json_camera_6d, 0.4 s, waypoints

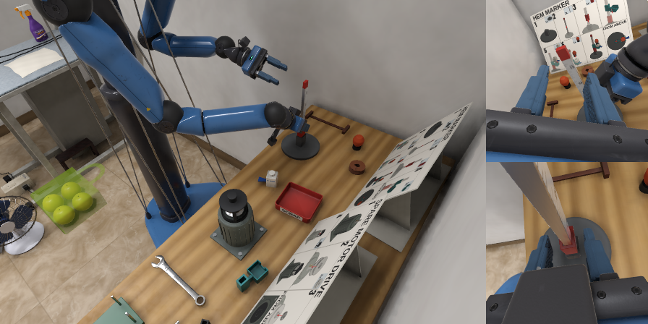R 210 -135 1127, 52 4 86, 77 43 -48, 42. L 123 -295 1037, 84 49 -22, -51 86 0, 45. Base. Camera 855, -8 -69 -72
{"right": {"position": [0.210, -0.135, 1.127], "rotation": [0.382, -0.904, -0.190, 0.767, 0.425, -0.481], "gripper": 0.042}, "left": {"position": [0.123, -0.295, 1.037], "rotation": [-0.189, -0.114, -0.975, -0.507, 0.862, -0.003], "gripper": 0.045}, "base": [0.000, 0.000, 0.000]}

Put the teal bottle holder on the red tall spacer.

{"right": {"position": [0.180, -0.080, 0.985], "rotation": [0.402, -0.894, -0.198, 0.745, 0.445, -0.497], "gripper": 0.042}, "left": {"position": [0.123, -0.295, 1.036], "rotation": [-0.189, -0.113, -0.975, -0.507, 0.862, -0.002], "gripper": 0.045}, "base": [0.000, 0.000, 0.000]}
